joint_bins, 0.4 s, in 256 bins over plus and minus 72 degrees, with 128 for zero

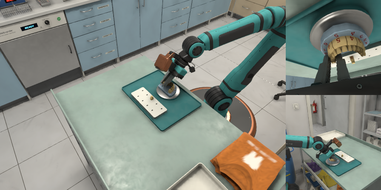R joints 28 -32 136 8 38 -12, 425 -170 55, 58 -21 -78, 35 94 1, 13. Camera 1004 286 732, -47 -50 -72, -72 69 -1

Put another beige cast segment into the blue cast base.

128 128 128 128 129 128 66
